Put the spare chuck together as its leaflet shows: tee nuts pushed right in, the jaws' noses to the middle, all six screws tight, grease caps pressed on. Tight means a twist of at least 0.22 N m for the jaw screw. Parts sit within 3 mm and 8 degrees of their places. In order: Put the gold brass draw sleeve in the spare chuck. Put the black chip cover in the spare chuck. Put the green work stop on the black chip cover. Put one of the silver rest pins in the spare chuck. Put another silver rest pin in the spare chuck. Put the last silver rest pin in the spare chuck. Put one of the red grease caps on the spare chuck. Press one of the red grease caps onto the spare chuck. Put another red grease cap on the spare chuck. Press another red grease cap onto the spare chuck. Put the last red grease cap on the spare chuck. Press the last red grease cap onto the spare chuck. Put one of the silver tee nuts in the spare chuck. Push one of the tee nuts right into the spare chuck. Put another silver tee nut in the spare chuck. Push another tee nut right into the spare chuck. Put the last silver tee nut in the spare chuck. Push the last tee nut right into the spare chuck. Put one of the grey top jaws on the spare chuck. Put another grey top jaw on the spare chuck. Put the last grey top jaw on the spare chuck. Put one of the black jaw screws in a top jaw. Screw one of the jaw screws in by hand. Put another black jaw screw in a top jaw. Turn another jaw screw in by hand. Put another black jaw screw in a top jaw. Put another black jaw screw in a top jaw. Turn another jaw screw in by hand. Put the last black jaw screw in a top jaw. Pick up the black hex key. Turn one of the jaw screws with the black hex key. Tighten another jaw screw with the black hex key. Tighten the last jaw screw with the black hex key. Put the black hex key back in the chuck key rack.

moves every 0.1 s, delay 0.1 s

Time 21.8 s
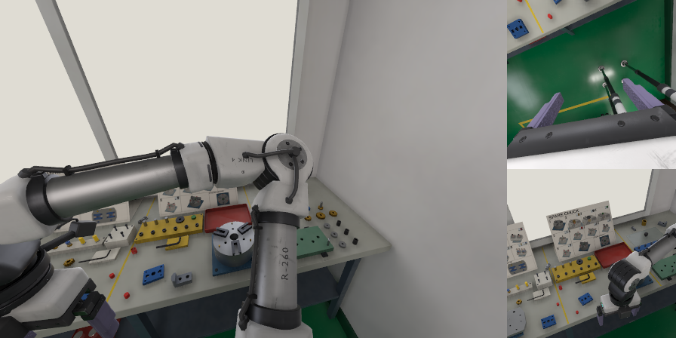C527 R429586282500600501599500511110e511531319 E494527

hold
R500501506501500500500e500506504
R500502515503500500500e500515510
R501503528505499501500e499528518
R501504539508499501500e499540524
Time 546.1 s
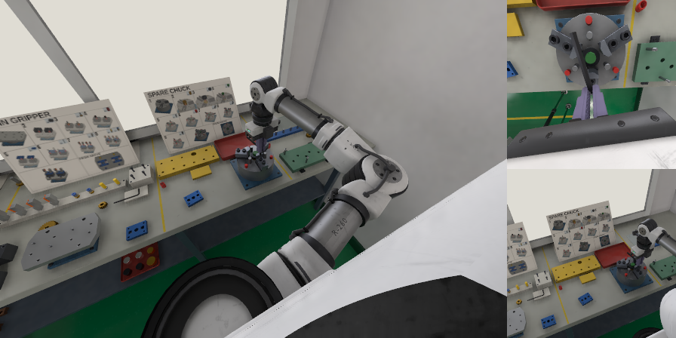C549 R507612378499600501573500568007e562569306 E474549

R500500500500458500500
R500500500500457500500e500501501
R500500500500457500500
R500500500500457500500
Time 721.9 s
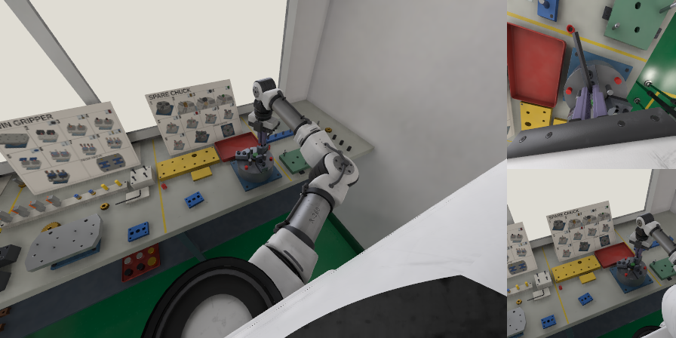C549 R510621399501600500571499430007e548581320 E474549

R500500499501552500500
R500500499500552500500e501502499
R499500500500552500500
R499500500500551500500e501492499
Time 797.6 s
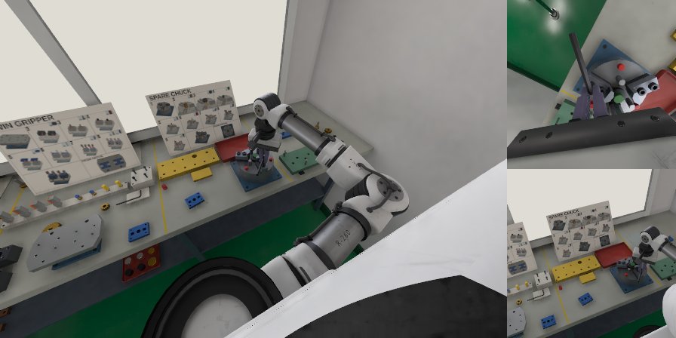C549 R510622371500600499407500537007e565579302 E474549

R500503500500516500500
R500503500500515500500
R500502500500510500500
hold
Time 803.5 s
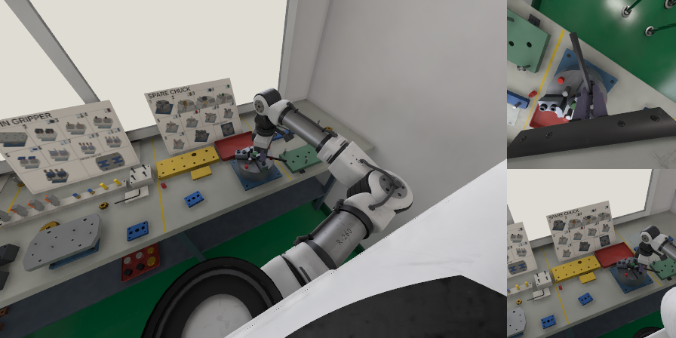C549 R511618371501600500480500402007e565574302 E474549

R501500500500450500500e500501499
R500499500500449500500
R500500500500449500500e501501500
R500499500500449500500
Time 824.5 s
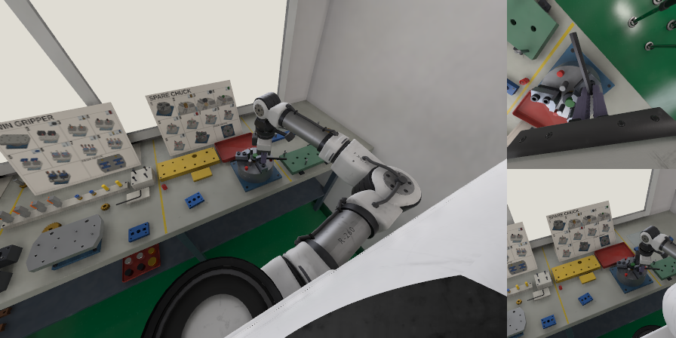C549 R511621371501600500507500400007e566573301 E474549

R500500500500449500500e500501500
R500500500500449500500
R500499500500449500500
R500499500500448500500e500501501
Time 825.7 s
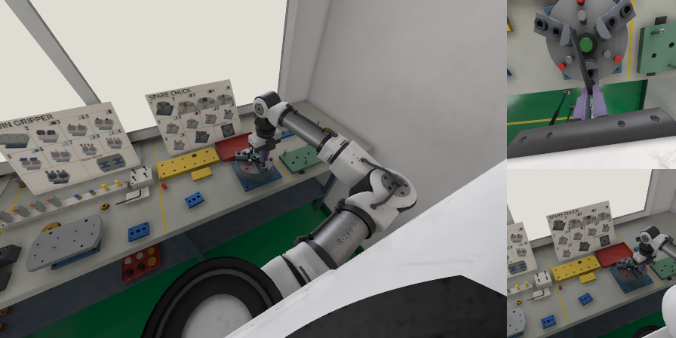C549 R510621372499600500574501568007e566575301 E474549

R500500500500449500500e500500499
R500500500500449500500
R500500500500449500500e501501499
R500499500500448500500
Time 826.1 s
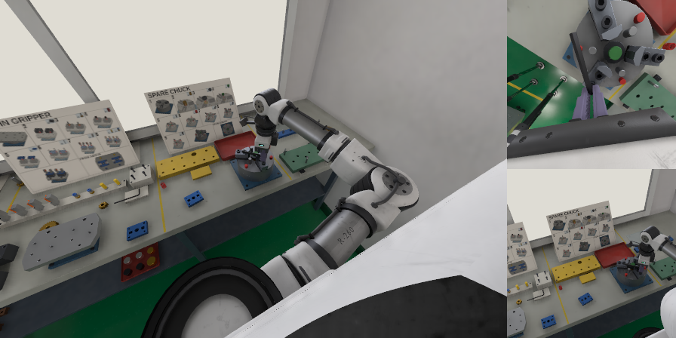C549 R510619371499600499499501600007e566574301 E474549

R500500500501448500500e501499499
R500502499500449500500
R500500500500449500500
R500500500500448500500e500501500
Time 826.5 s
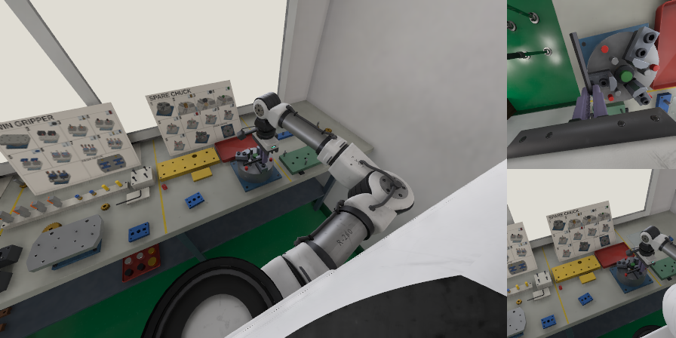C549 R510622371500600499438500579007e566577301 E474549

R500499501500448500500
R500500500500451500500e500499500
R500500500500459500500
R500500500500470500500
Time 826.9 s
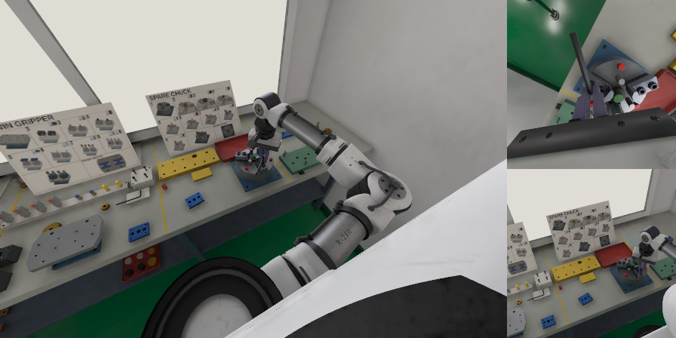C549 R510621371500600499402500518007e565577301 E474549

R500500500500484500500
hold
R500500500500499500500
hold
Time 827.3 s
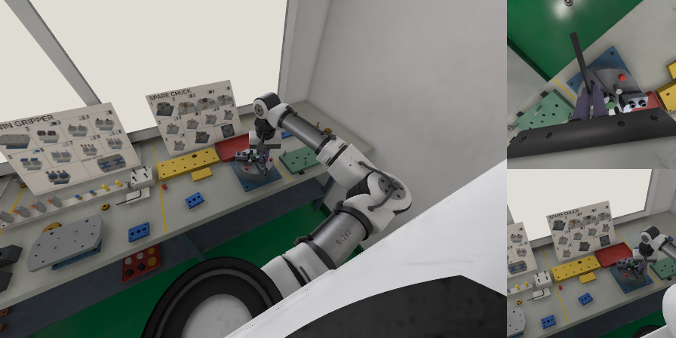C549 R510621371501600499400501498007e565577301 E474549

hold
R500501500500498500500
R500503500500496500500
R500504500
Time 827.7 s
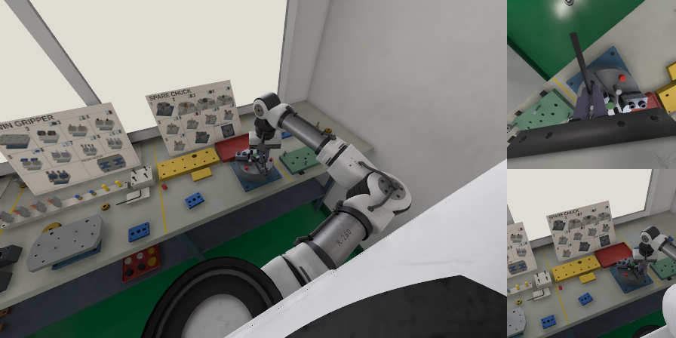C549 R510622371501600499400501495007e565578301 E474549

R500503500
R500502500500503501500
R500502500500506500500
R500502500500507500500e500498499
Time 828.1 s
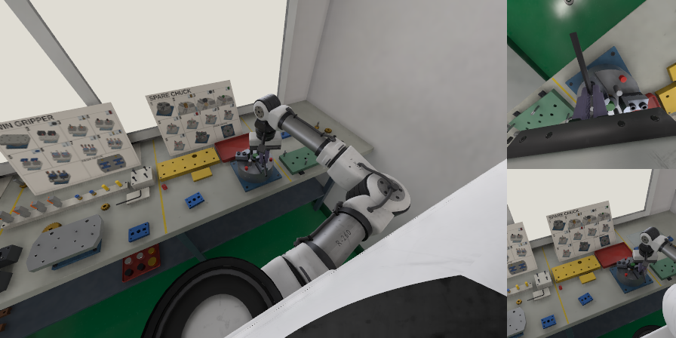C549 R510623371500600499400500498007e565578301 E474549

R500502500500507500500
hold
hold
hold
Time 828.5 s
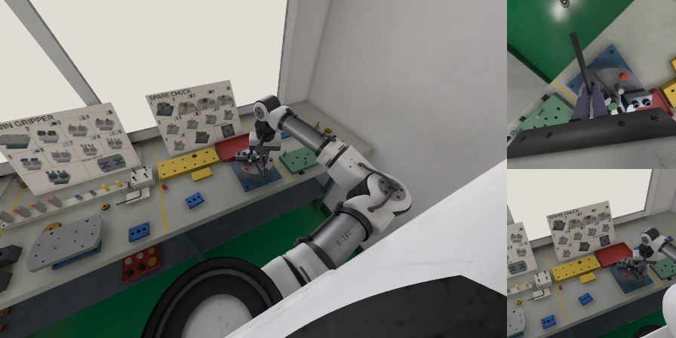C549 R510623371500600499400500504007e566578301 E474549

R499501500
R499502500
hold
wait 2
R500501500500511500500
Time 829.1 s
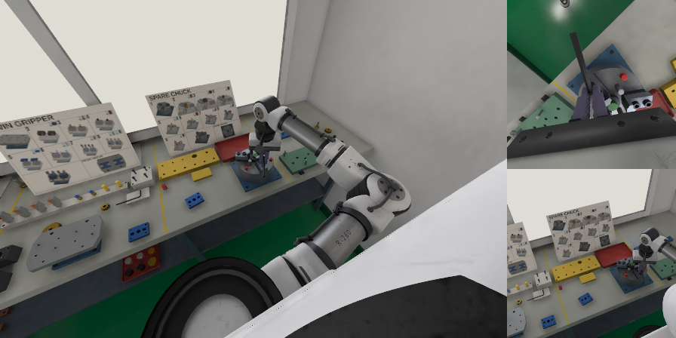C549 R510624371500600499400500504007e566578301 E474549

R500501500500523500500
R500500500500536500500e500499500
R499500500500546501500
R499500499500551501500e500499500
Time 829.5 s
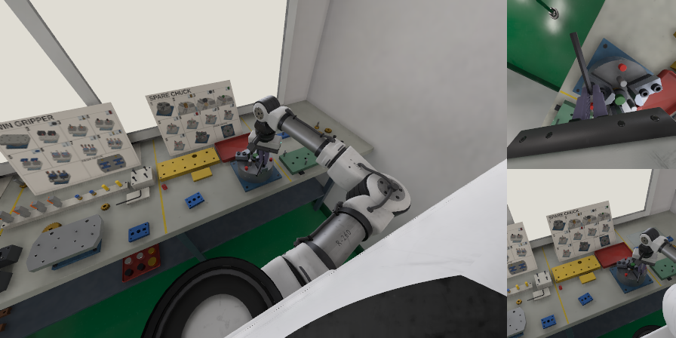C549 R510624371500600500414500550007e566578301 E474549

R499500499500552500500
R499500499499552500500e500498500
R499500500499552501500
R499500500500552501500
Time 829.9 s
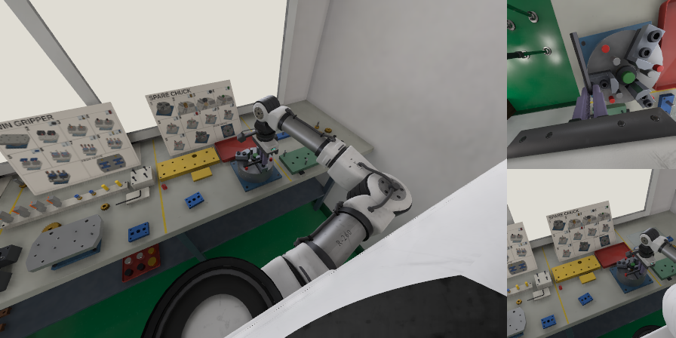C549 R510624371500600500472500596007e566578301 E474549

R499500500500552500500e500500500
R499500500500552500500
R499500500500550501500e500498500
R499500500500541501500
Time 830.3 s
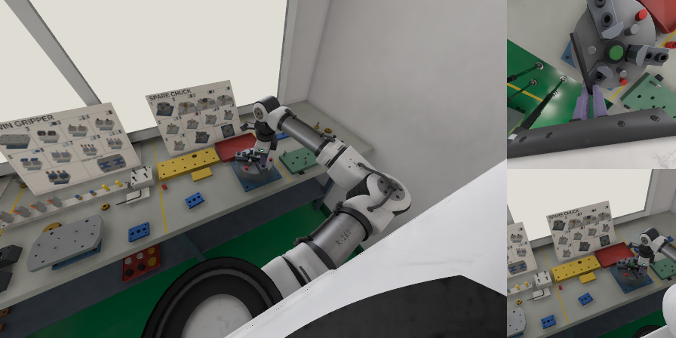C549 R510624372500600500544500590007e566578301 E474549

R499500500500530501500
R499500500500516500500
R499500500500506500500
hold
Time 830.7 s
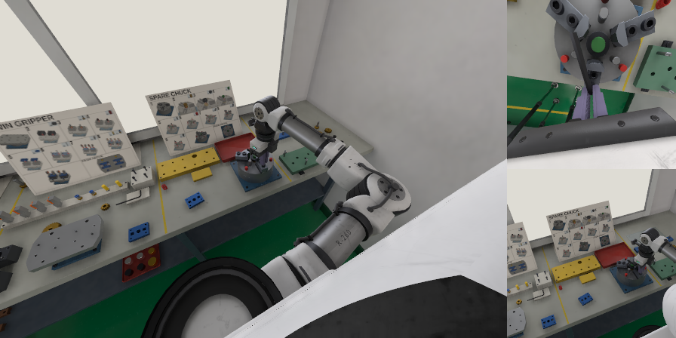C549 R510624372500600500568500573007e565578301 E474549

hold
R499500500500508501500
R499500500500518501500
R499500500500529501500e501498499
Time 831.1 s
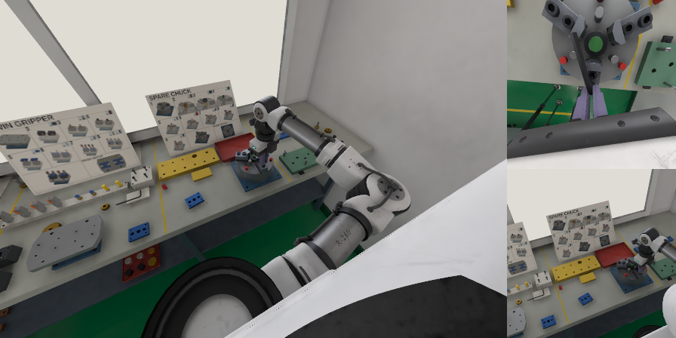C549 R510624372500600500577500564007e565578301 E474549

R499500500500538500500
R499500500500542500500
R499500500500543500500
R499500500501543501500e501499499
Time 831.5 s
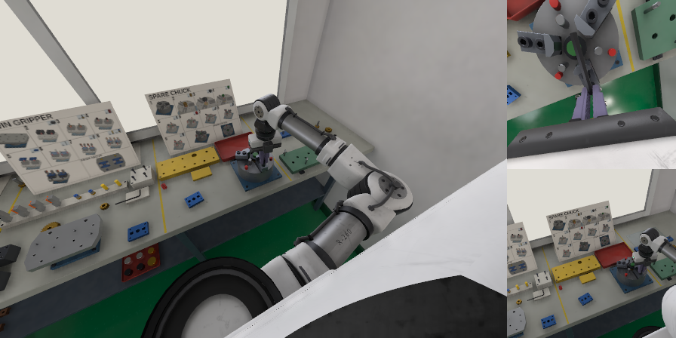C549 R510623372500600500599500512007e565577301 E474549

R500500500501543501500
R500500501500543500500
R500500501500542500500e499499501
R500500501500535500500
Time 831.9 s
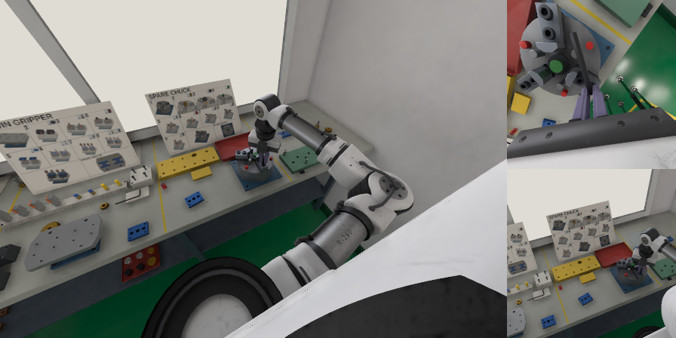C549 R511623372501600500587500452007e566577301 E474549

R500500500501525500500
R500500500500513500500
R500500501500505500500
hold
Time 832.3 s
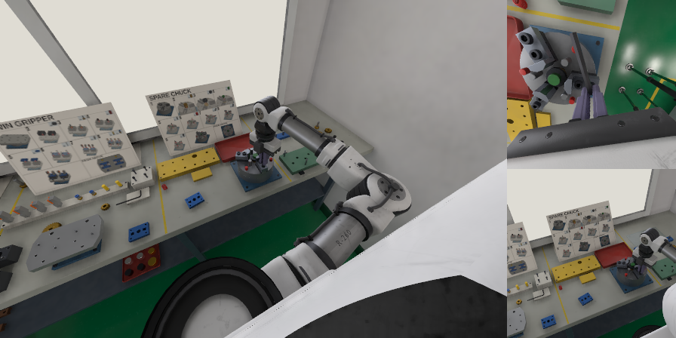C549 R511624372500600500574500432007e566578301 E474549

hold
R500500500501509500500
R500500500501521500500e501498499
R500500500500533500500
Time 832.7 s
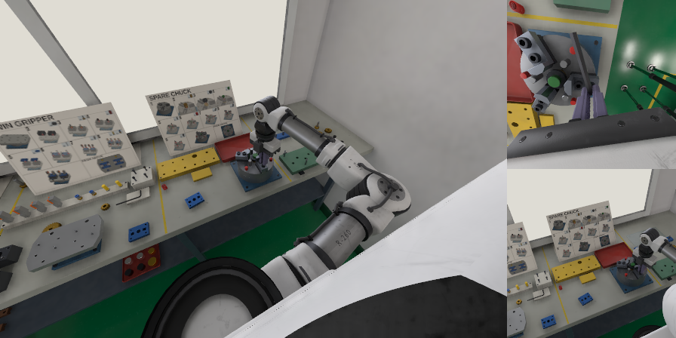C549 R511624372501600501563500422007e566577301 E474549

R500500500500542500500
R500500500500547500500e500498500
R500500500500548500500
R500500500500549500500
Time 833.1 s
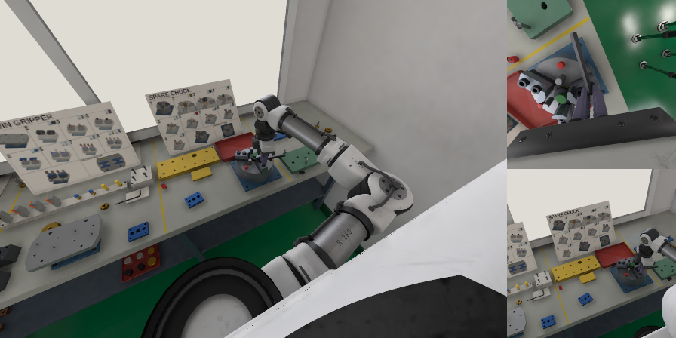C549 R511624371501600500503500400007e566577301 E474549

R500500500500547500500e500499500
R500499500500538500500
R500499500500528500500
R500499500500516500500
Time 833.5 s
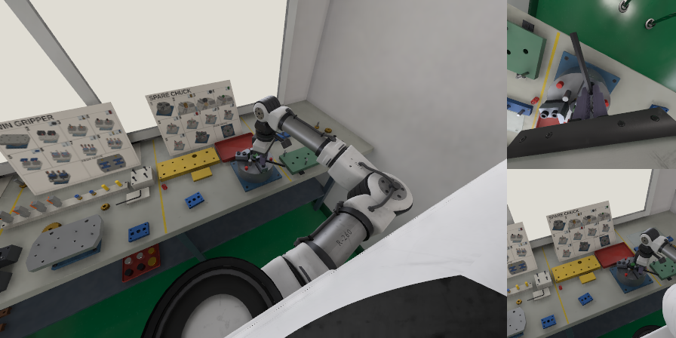C549 R511624371500600500450500414007e566577301 E474549

hold
hold
hold
R500499500500495500500
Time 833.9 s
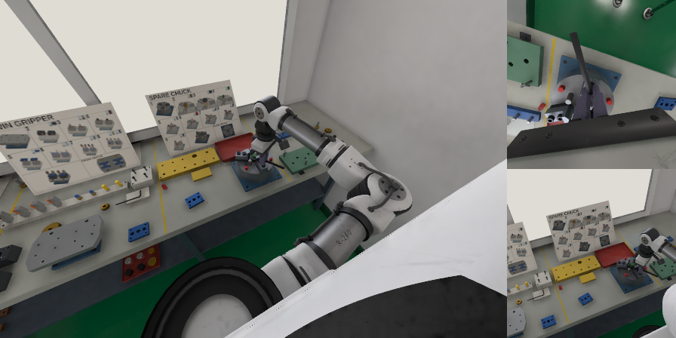C549 R511624371500600500445500416007e566578301 E474549

R500499500500491500500
R500497500500493500500
R500496500
R500494500
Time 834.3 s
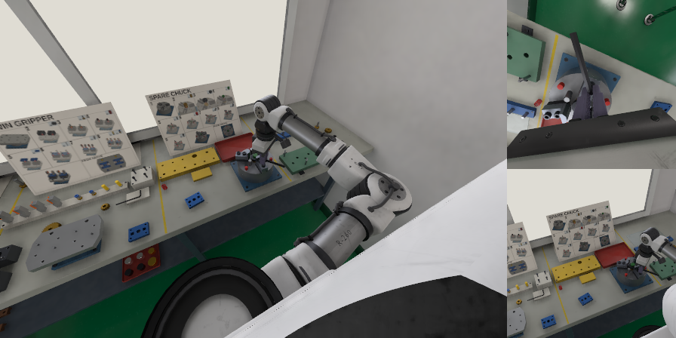C549 R511623371500600500453500412007e566577301 E474549

R500495500
hold
hold
hold
R500500500500489500500e500496499
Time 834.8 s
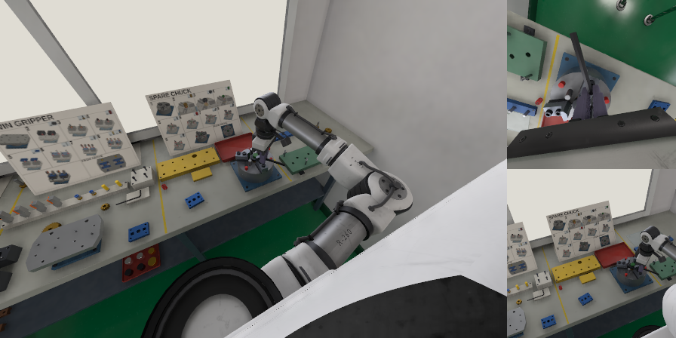C549 R511622371500600500453500412007e566577301 E474549

R500500500500477500500
R500499499500465500500
R500498500500455500500e500500500
R500500500500450500500
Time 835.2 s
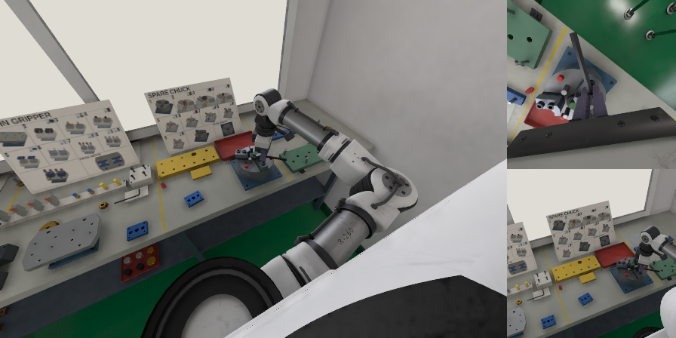C549 R511619371500600500489500401007e566574301 E474549

R500500500500449500500e500500500
R500500500500449500500
R500500500500449500500e500499500
R500500500500449500500
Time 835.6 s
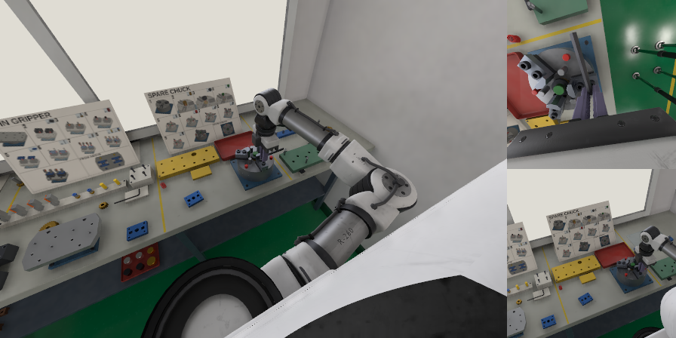C549 R511619372500600500559500419007e565574301 E474549

R500500500500448500500e500499500
R500500500500448500500
R500500500500449500500e500500500
R500501500500449500500
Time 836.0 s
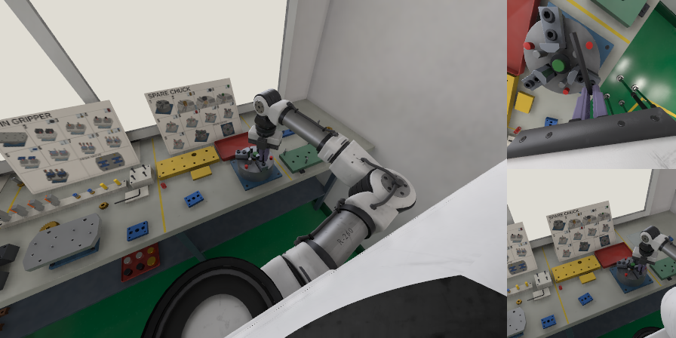C549 R510619372500600501598500481007e565575301 E474549

R500500500500449500500e500499500
R500500500500448500500
R500500500500448500500e500499500
R500500500500449500500
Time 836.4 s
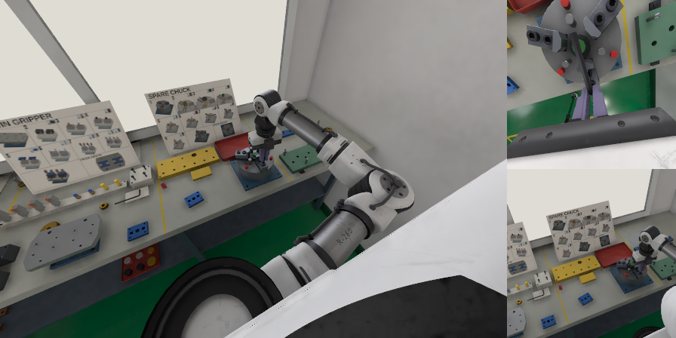C549 R510620372499600500585500553007e565576302 E474549

R500499500500449500500e500499499
R500500500500449500500
R500500500501449500500e500499499
R500501500500448500500
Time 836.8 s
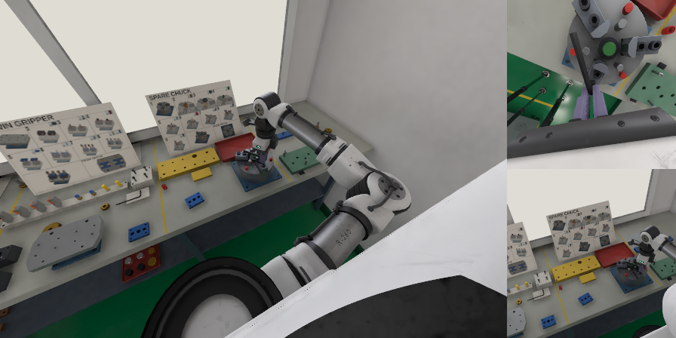C549 R510622372499600500527500596007e565578301 E474549

R500500500500448500500e500499500
R500500500500449500500
R500499500500449500500
R500500500500448500500e500500500
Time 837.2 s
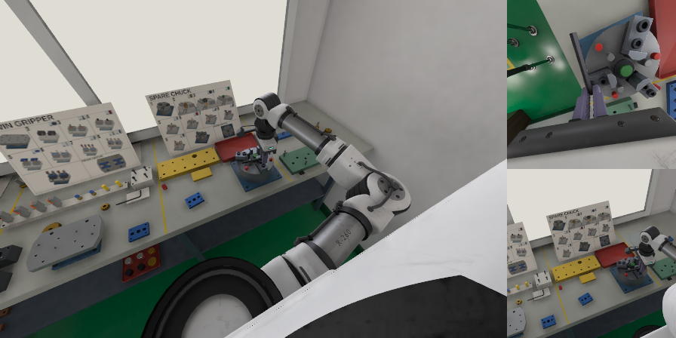C549 R510622371500600499454500589007e565578302 E474549

R500500500500448500500
R500500500500449500500e501499499
R500500500500451500500
R500500500500459500500
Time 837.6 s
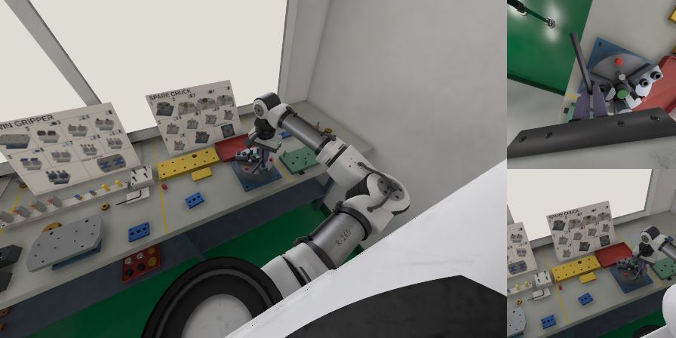C549 R510621371500600499406500534007e565577302 E474549

R500499500500470501500e500499499
R500500500500484500500
R500500500500494500500
R500501500
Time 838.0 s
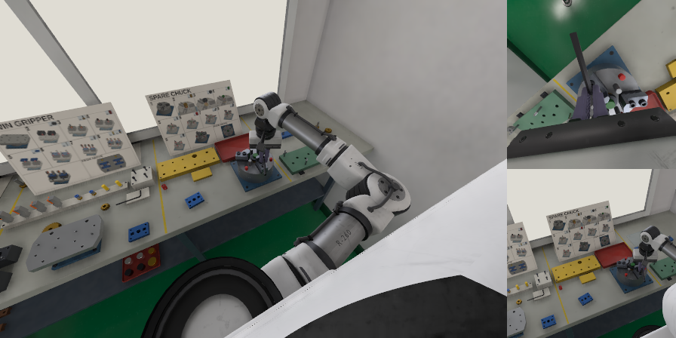C549 R510622371500600499400500497007e565578302 E474549

hold
hold
R500501500500498500500
R500503500500497500500
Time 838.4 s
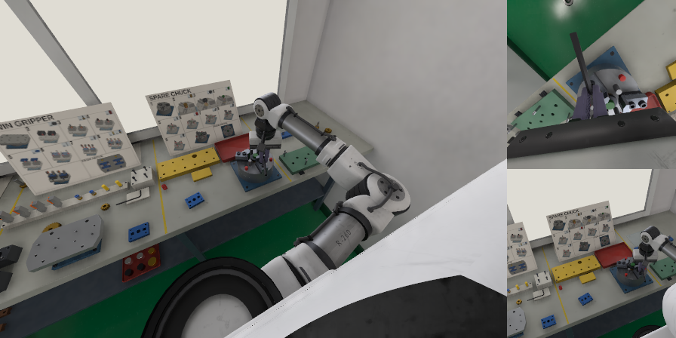C549 R510622371500600499400500497007e565578301 E474549

R500504500500497500500
R500503500500499500500
R500502500500503500500
R500502500500506500500
